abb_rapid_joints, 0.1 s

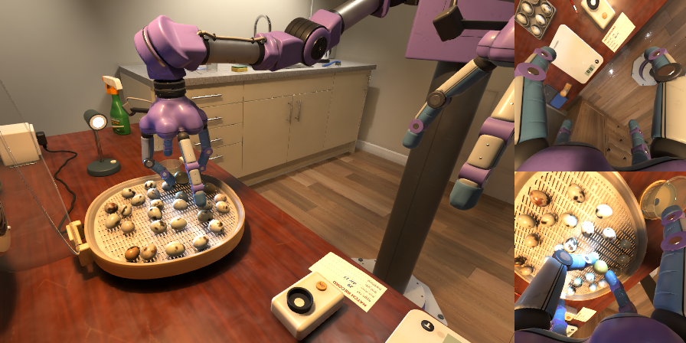R joints 55 24 36 54 -117 -127, 705 -543 112, -2 3 -100, -84 55 4, 31, tips 0 -25 179, 132 0 168, 0 25 179, -132 0 168. L joints 68 -23 39 45 -139 135, 737 -14 287, 0 0 -100, -45 -90 0, 195, tips 0 110 179, 110 0 179, 0 -110 179, -110 0 179. Camera 1136 -135 420, -80 -40 -45, -47 88 4
T_ROB_R: MoveAbsJ [55.0,24.2,35.9,54.0,-116.9,-126.9], vmax, fine, tool0;
T_ROB_R: g_MoveTo 30.6;
T_ROB_R: Set_thumb [0.0,-24.7,178.7];
T_ROB_R: Set_index [131.7,0.0,168.4];
T_ROB_R: Set_middle [-0.1,25.5,179.1];
T_ROB_R: Set_ring [-131.7,0.0,168.4];
T_ROB_L: MoveAbsJ [67.9,-22.8,39.3,44.6,-139.3,135.4], vmax, fine, tool0;
T_ROB_L: g_MoveTo 195.4;
T_ROB_L: Set_thumb [0.0,109.8,178.8];
T_ROB_L: Set_index [109.9,0.0,178.8];
T_ROB_L: Set_middle [0.0,-109.9,178.8];
T_ROB_L: Set_ring [-109.9,0.0,178.8];

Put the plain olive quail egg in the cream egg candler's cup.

T_ROB_R: MoveAbsJ [54.8,23.6,38.0,55.8,-119.2,-123.1], vmax, fine, tool0;
T_ROB_R: g_MoveTo 15.6;
T_ROB_R: Set_thumb [0.0,-21.1,177.1];
T_ROB_R: Set_index [131.4,0.0,168.7];
T_ROB_R: Set_middle [0.0,18.9,176.4];
T_ROB_R: Set_ring [-131.4,0.0,168.7];
T_ROB_L: MoveAbsJ [67.9,-22.8,39.4,44.6,-139.4,135.5], vmax, fine, tool0;
